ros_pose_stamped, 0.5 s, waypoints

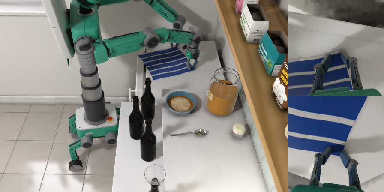R 689 -110 82, 2 -11 -99, 98 19 0, 27. L 638 151 85, -4 19 -98, 98 19 0, 27. Base. Camera 95 -1566 1324, 13 70 -70, 98 -18 0
right_pose: {position: {x: 0.6889, y: -0.1101, z: 0.0820}, orientation: {x: 0.636, y: 0.770, z: -0.036, w: 0.041}}
right_gripper: {position: 0.0265}
left_pose: {position: {x: 0.6379, y: 0.1510, z: 0.0847}, orientation: {x: -0.634, y: -0.767, z: -0.062, w: 0.074}}
left_gripper: {position: 0.0265}
base: {forward: 0.0000, left: 0.0000, turn_left: 0.000}

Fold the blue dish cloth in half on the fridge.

right_pose: {position: {x: 0.6887, y: -0.1101, z: 0.0786}, orientation: {x: 0.636, y: 0.770, z: -0.032, w: 0.040}}
right_gripper: {position: 0.0235}
left_pose: {position: {x: 0.6372, y: 0.1509, z: 0.0798}, orientation: {x: -0.634, y: -0.768, z: -0.063, w: 0.070}}
left_gripper: {position: 0.0235}
base: {forward: 0.0000, left: 0.0002, turn_left: 0.000}
